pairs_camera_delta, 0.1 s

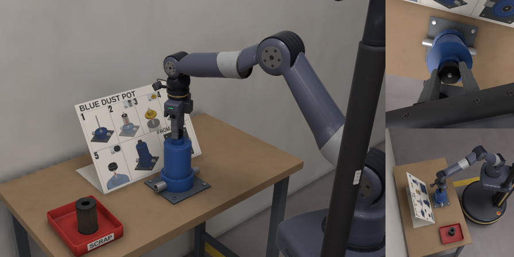R -48 12 1465, -2 89 45, 35 -41 84, 34. Camera 866, 2 -89 -45

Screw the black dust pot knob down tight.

position x=+1 y=+0 z=+1 rotation rx=-0.1 ry=+0.0 rz=-0.1 grip=+11
